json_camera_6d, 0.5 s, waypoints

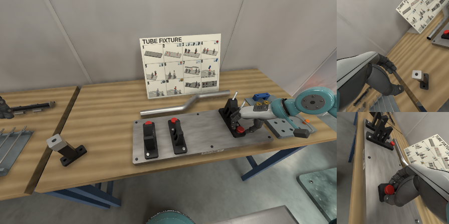R 292 66 512, 1 67 75, -84 -40 36, 31, tips 14 23 124, 22 71 125, 3 68 124. L -409 29 295, 0 66 75, 0 75 -66, 47, tips 15 -16 125, 24 -77 126, 6 -78 125. Base. Camera 1337, 0 -67 -75
{"right": {"position": [0.292, 0.066, 0.512], "rotation": [-0.537, 0.631, -0.560, -0.843, -0.397, 0.362], "gripper": 0.031, "thumb": [0.014, 0.023, 0.124], "index": [0.022, 0.071, 0.125], "middle": [0.003, 0.068, 0.124]}, "left": {"position": [-0.409, 0.029, 0.295], "rotation": [1.000, 0.002, -0.004, -0.004, 0.748, -0.664], "gripper": 0.047, "thumb": [0.015, -0.016, 0.125], "index": [0.024, -0.077, 0.126], "middle": [0.006, -0.078, 0.125]}, "base": [0.000, 0.000, 0.000]}

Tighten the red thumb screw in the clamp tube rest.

{"right": {"position": [0.292, 0.066, 0.512], "rotation": [0.145, 0.740, -0.657, -0.989, 0.112, -0.091], "gripper": 0.033, "thumb": [0.015, 0.022, 0.124], "index": [0.021, 0.071, 0.125], "middle": [0.004, 0.070, 0.125]}, "left": {"position": [-0.409, 0.029, 0.295], "rotation": [1.000, 0.002, -0.004, -0.004, 0.748, -0.664], "gripper": 0.047, "thumb": [0.015, -0.015, 0.125], "index": [0.024, -0.077, 0.126], "middle": [0.006, -0.078, 0.125]}, "base": [0.000, 0.000, 0.000]}
